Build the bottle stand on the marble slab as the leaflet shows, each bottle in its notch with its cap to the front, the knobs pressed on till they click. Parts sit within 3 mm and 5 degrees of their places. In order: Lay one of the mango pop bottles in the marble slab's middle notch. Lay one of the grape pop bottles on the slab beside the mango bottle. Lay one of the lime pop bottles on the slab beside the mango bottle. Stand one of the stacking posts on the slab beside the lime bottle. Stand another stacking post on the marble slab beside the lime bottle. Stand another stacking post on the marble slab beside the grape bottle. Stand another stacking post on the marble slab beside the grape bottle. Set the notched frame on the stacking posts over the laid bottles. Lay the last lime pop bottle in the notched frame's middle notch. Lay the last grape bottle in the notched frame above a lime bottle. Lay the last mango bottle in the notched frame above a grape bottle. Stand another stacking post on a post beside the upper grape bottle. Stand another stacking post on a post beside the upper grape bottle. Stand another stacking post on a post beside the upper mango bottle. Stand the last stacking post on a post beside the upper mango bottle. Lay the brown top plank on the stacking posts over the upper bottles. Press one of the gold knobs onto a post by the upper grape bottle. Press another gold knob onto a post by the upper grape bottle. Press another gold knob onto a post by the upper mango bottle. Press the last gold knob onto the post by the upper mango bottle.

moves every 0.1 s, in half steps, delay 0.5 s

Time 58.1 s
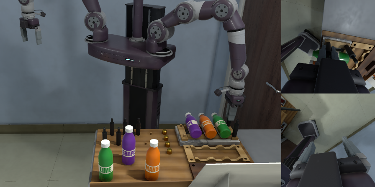C526 R353612626500600500411500546094e404508625 L610668530499600501506501400019e587545543

hold
hold
L497476501
L497452501500502500500
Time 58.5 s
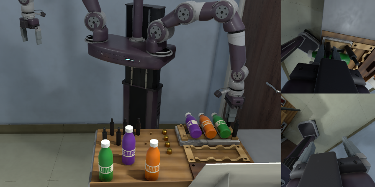C526 R353612626500600500411500546094e404508625 L610669530499600501506501400028e587546543

L489438501500512500500
L477434499500526500500
L453452496502534501500
L431478493502536501500
L417496491499536502500
L406506492499538502500
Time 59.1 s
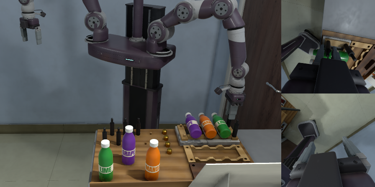C526 R353612626500600500411500546094e404508625 L609664530499600501506501400028e586542544

L404508491499538502500
L404508491499538502500
L402508492500538500500
L402508492502536501510
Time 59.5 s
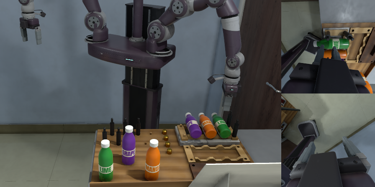C526 R353612626500600500411500546094e404508625 L600654529500600501483501402028e578531544

L402508491501536503500
L402510491499538502500
L403512495500538500500
L403512497500538500500
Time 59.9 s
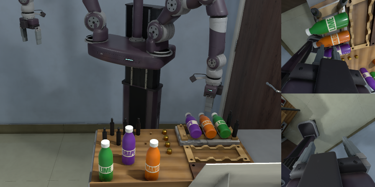C526 R353612626500600500411500546094e404508625 L580655527500600501455501411028e568529538

L405510496500538500500
L406508492499536502500
L404508493499536502500
L404508491499538502500
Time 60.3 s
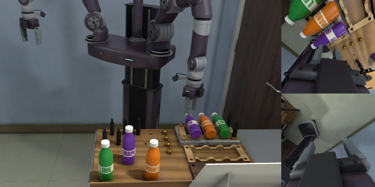C526 R353612626500600500411500546094e404508625 L559657525499600501432500427038e555529531

L406508492499538502500
L408508492501538503500
L414506492501534504500
L426506494499530502500
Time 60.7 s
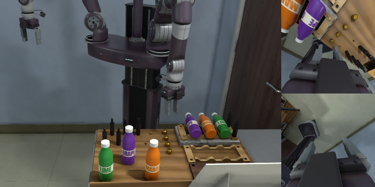C526 R353612626500600500411500546094e404508625 L537659523501600502414502449038e537531523

L447504494499522502500
L468502496499514502500
L485500495499508502500
hold
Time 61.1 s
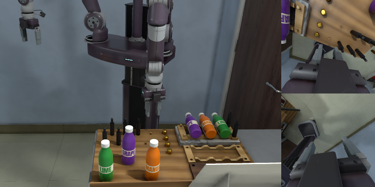C526 R352612626500600500411500546094e404508625 L516661522502600502403502475038e516533522

hold
hold
hold
hold
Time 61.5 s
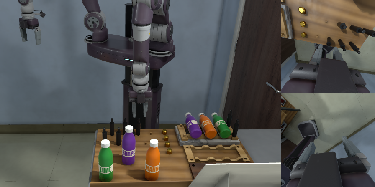C526 R352612626500600500411500546094e404508625 L504662520501600501400501492038e505534524

hold
L504500501
hold
hold
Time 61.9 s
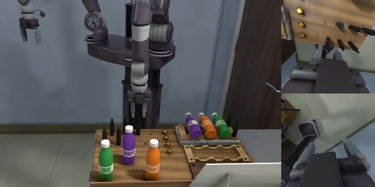C526 R352612626500600500411500546094e404508625 L503662520501600501400501493038e504534524

hold
L502516501
L502538501
L503552503
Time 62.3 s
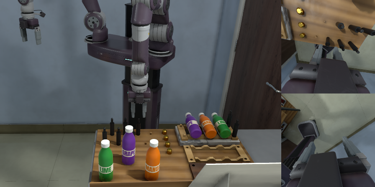C526 R352612626500600500411500546094e404508625 L503662520501600501400501493038e505534524

L504556501
L502546501
L502530501
L502514501
hold
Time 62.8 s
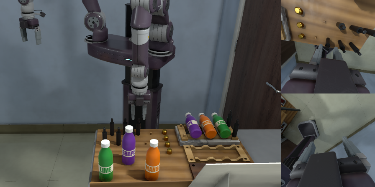C526 R352612626500600500411500546094e404508625 L503666520501600501400501493038e504538522

hold
L501498503500500500462
hold
hold
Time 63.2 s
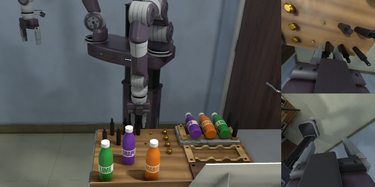C526 R352612626500600500411500546094e404508625 L503677520501600502400501493038e502549518

hold
hold
hold
L504480501
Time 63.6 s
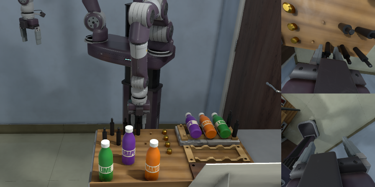C526 R352612626500600500411500546094e404508625 L503677520501600501400501493026e502549517

L504462501
L503464503
L501478503
L502490501
L502496501
hold
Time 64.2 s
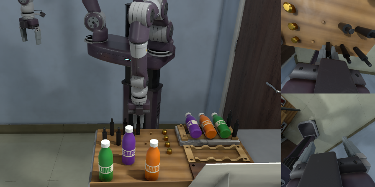C526 R352612626500600500411500546094e404508625 L503676520501600501400501493019e502547518

hold
L504478501
L504452501
Re500502500 L501426503e509430530
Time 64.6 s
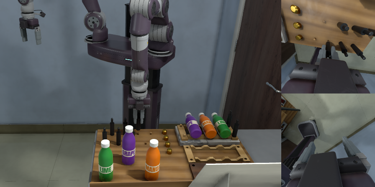C526 R352612626500600500411500546094e404508625 L504670521501600501400501493019e503542520

Re500504500 L503412503e510416528
L510428501
L515454498
L517466499500500500500
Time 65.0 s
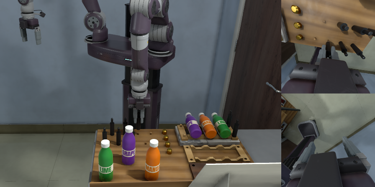C526 R352612626500600500411500546094e404508625 L504670521501600502400501493019e504540521

L527474494
L557490486
L584506478
L599518472
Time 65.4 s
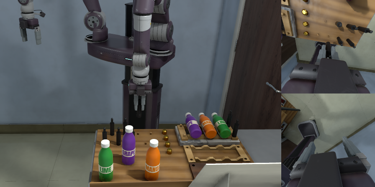C526 R352612626500600500411500546094e405509625 L504652520501600501400501493019e507524528

L603522471
L602522469
L600520468
L599518470
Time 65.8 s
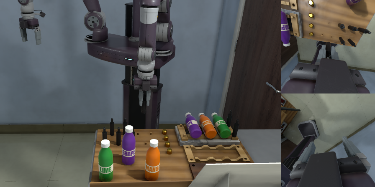C526 R352612626500600500411500546094e405509625 L511647519500600501400500494019e514520530

L592520472
L574528477
L553534485
L526536491
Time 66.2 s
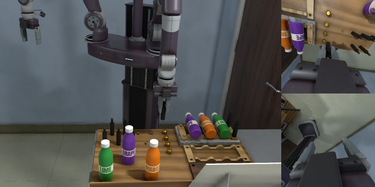C526 R353612626500600500411500546094e405509625 L532652513500600501400500493019e531525522

L507530498
L500514500
L499502502
hold
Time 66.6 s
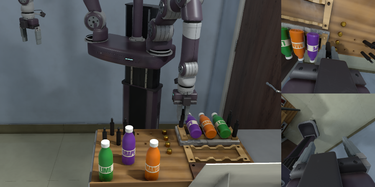C526 R353612626500600500411500546094e405509625 L550657508499600501400499493019e547531520

hold
hold
L499502502
L499504502
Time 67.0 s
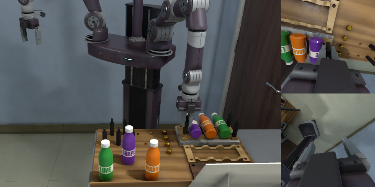C526 R353612626500600500411500546094e405509625 L554664507500600501400500493019e550537517

L499506502
L500506500
L502508501
L502508501
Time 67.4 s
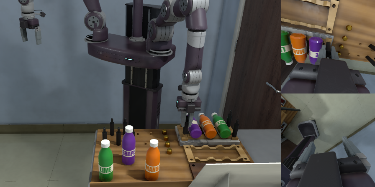C526 R353612626500600500411500546094e405509625 L554664507500600501400500493019e550537517

L502508501
L499508502
L499508502
L499508502500500500514
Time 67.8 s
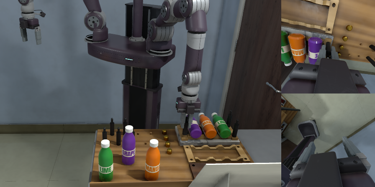C526 R353612626500600500411500546094e405509625 L554666507500600501400500493019e550538516

L501504503500500500509
L502500501
hold
hold
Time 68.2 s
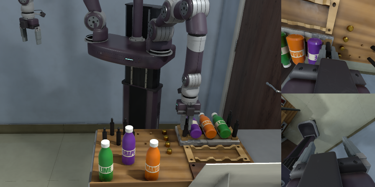C526 R353612626500600500411500546094e405509625 L554668507500600501400500493019e551540516

hold
hold
hold
L499498502
hold
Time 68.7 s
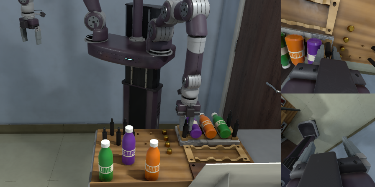C526 R353612626500600500411500546094e405509625 L554669507500600501400500493028e551541515

hold
L502478501
L499454502
L489436503
L475432501
L446452498
L420480494
L402500491
L397508489499500502510
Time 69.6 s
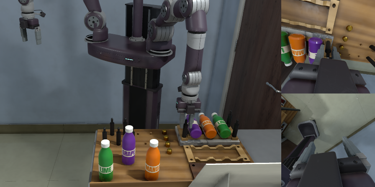C526 R353612626500600500411500546094e405509625 L554664507500600501400500493028e550537517

L394510490
L394510492
L394508490
L398508491
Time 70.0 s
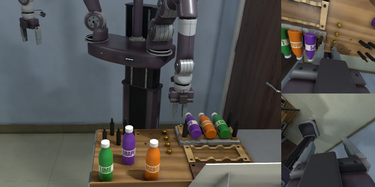C526 R353612626500600500411500546094e405509625 L543654506500600501400500493028e539527521

L406510492
L420514494
L451520495
L479524500
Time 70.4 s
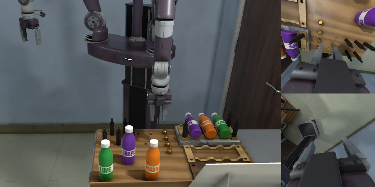C526 R353612626500600500411500546094e405509625 L520656503501600501400501493038e521529518

L494516500
hold
hold
hold
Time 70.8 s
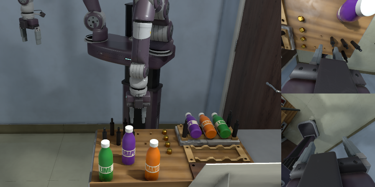C526 R352612626500600500411500546094e405509625 L500658501501600501400501493038e506533519

L501518503
L501540503
L501554503503500499500
L502556501
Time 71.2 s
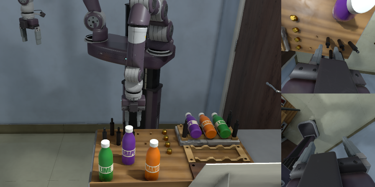C526 R353612626500600500411500546094e405509625 L497662501500600501400500493038e503536517

L501548503
L501532503
L502514501
hold
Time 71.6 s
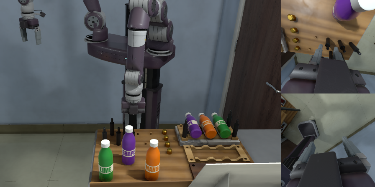C526 R352612626500600500411500546094e405509625 L497666501500600501400500493038e502540515

hold
L501498503500500500462
hold
hold
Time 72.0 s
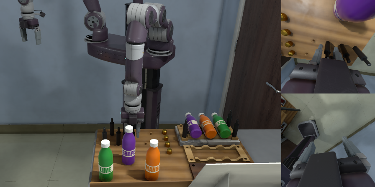C526 R352612626500600500411500546094e405509625 L497677501501600502400501493038e501550512

L502500501
hold
hold
L502480501
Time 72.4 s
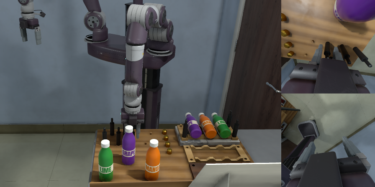C526 R352612626500600500411500546094e405509625 L497677501501600502400501493026e501550512

L502462501
L503464503
L503478503
L502490501
L502496501
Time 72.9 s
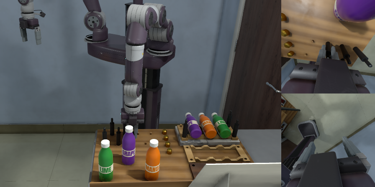C526 R352612626500600500411500546094e405509625 L497677501501600502400501493019e501550512

hold
hold
hold
hold
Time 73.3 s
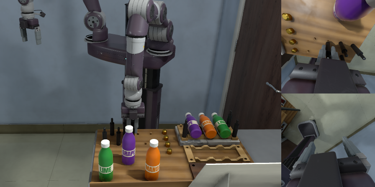C526 R352612626500600500411500546094e405509625 L497671501501600502400501493019e502544514

L504498501
hold
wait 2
L520494510
L542490521
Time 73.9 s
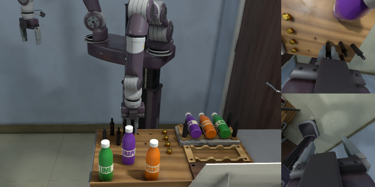C526 R352612626500600500411500546094e405509625 L497670501501600502400501493019e502544514

L564486528
Re500498500 L581482536e564480518
Re500498500 L590480541500500500500e574480538
Re500498500 L592478541e578480545
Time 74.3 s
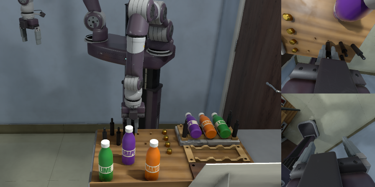C526 R352612626500600500411500546094e405509625 L498670501501600502400501493019e502544514

Re498498499 L591476539e577480549
Re498496499 L591476539501500498500e574480550
L591476539
L593476537
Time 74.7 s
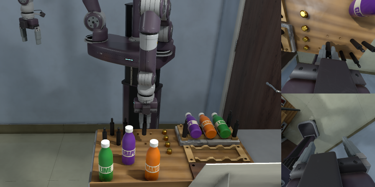C526 R353612626500600500411500546094e405508625 L512667508500600501400500493019e512540515

L589478538
L579482535
L561496525
L541512517
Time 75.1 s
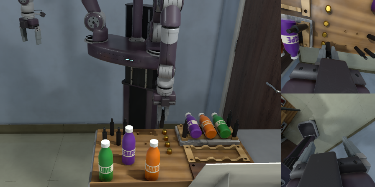C526 R353612626500600500411500546094e404508625 L532663518499600501400499494019e529535524

L521522507
L506524500
L501514498
L500504500
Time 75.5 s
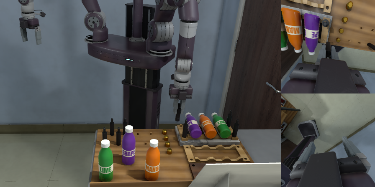C526 R353612626500600500411500546094e404508625 L549659526499600500400499493019e545531532

hold
hold
hold
hold
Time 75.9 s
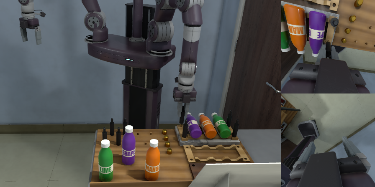C526 R353612626500600500411500546094e404508625 L553664527500600501400500494019e549536534

hold
L500500500
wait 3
L501500498499500502500
L499502496
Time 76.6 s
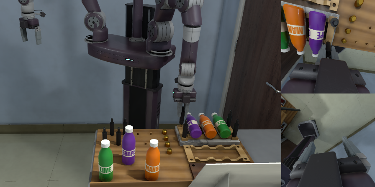C526 R353612626500600500411500546094e404508625 L553664527500600501400500494019e549537535

L501504498
L501506498
L500508500
L499510502
L502510501
L500510500
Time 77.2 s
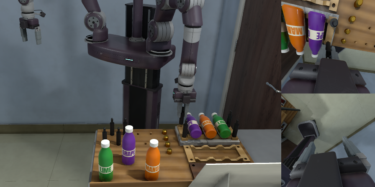C526 R353612626500600500411500546094e404508625 L553664527499600501400499493019e549537533

L501508498
L500508500500500500514
L500504500500500500509
hold
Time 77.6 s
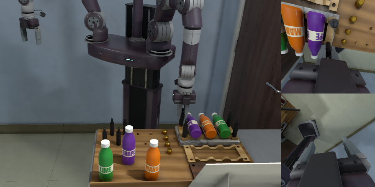C526 R353612626500600500411500546094e404508625 L553666527500600501400500493019e549539533

hold
L502500501
hold
hold
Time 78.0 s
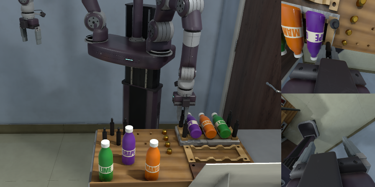C526 R353612626500600500411500546094e404508625 L553669527500600501400500493027e549541533

hold
L499478502
L499456502500496500500
L503438499501476498500
